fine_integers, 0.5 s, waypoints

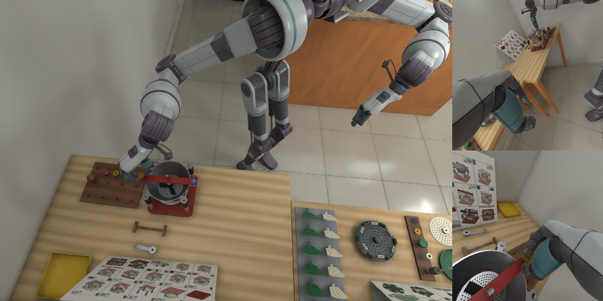R 42 -810 186, 1 0 -100, -27 -96 0, 17, tips 20 39 153, 33 77 154, 8 75 154. L 414 24 225, -2 -2 -100, 2 100 -2, 23, tips 21 -28 153, 22 -88 154, 9 -54 93. Base. Camera 552 -855 1113, -36 34 -87, 64 77 3
4243,-81011,18563,31131,-4214,228,1729,2001,3860,15274,3333,7742,15370,847,7517,15355,41378,2368,22507,-320,-31173,275,2310,2146,-2786,15302,2215,-8846,15424,860,-5428,9291,0,0,0

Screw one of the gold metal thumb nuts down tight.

4388,-81054,18604,30988,5136,-29,2137,2089,3727,15296,3351,7942,15369,836,7799,15325,41410,2339,22548,-319,-31176,280,2325,2126,-2759,15305,2182,-8853,15418,853,-5422,9262,8,-9,3
